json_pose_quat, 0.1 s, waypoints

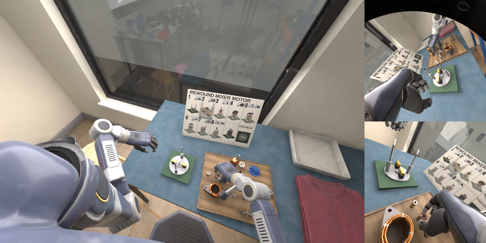R 386 -63 49, 4 14 -99, 77 63 12, 10, tips 15 28 124, 15 63 126, 6 44 75, -10 40 66, -21 39 59. L 350 286 154, 10 -18 -98, -46 87 -21, 19, tips 15 -30 125, 21 -64 125, 4 -65 126, -12 -65 122, -28 -67 109. Base. Camera 104 27 765, 60 22 -77, 34 -94 0
{"right": {"position": [0.386, -0.063, 0.049], "rotation": [0.010, -0.423, -0.903, -0.073], "gripper": 0.010, "thumb": [0.015, 0.028, 0.124], "index": [0.015, 0.063, 0.126], "middle": [0.006, 0.044, 0.075], "ring": [-0.010, 0.040, 0.066], "little": [-0.021, 0.039, 0.059]}, "left": {"position": [0.350, 0.286, 0.154], "rotation": [0.027, -0.239, 0.965, -0.100], "gripper": 0.019, "thumb": [0.015, -0.030, 0.125], "index": [0.021, -0.064, 0.125], "middle": [0.004, -0.065, 0.126], "ring": [-0.012, -0.065, 0.122], "little": [-0.028, -0.067, 0.109]}, "base": [0.000, 0.000, 0.000]}

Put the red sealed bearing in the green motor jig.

{"right": {"position": [0.386, -0.063, 0.053], "gripper": 0.000, "thumb": [0.016, 0.033, 0.123], "index": [0.016, 0.057, 0.124], "middle": [0.006, 0.044, 0.073], "ring": [-0.010, 0.041, 0.064]}, "left": {"position": [0.349, 0.285, 0.155], "rotation": [0.028, -0.245, 0.964, -0.098], "middle": [0.004, -0.064, 0.126], "ring": [-0.012, -0.066, 0.122], "little": [-0.027, -0.067, 0.109]}}
